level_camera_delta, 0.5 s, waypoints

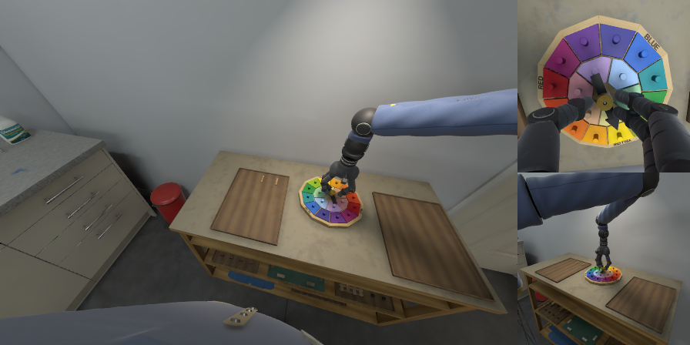R 351 633 515, -1 100 -1, -91 0 41, 34, tips 0 -29 177, 15 27 178, -15 27 178. Base. Camera 713, 0 70 71, 100 0 0

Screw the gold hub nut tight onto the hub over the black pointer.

R499499503501387500501t500500500i500500500m500500500 B500500500
